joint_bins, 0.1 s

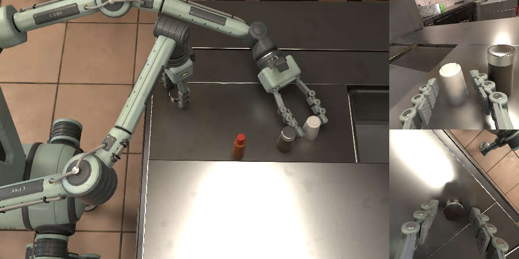R joints 109 -1 -88 64 -73 99 -147, 556 111 22, 0 0 -100, -55 83 0, 54. L joints 106 13 -140 38 -145 -43 90, 870 23 34, 52 -80 -30, -84 -54 0, 55. Torso joints 243. Camera 616 -558 1182, -1 44 -90, 100 2 0

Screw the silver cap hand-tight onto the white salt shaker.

128 128 128 128 128 128 128 31 128 128 128 128 128 128 128 33 128
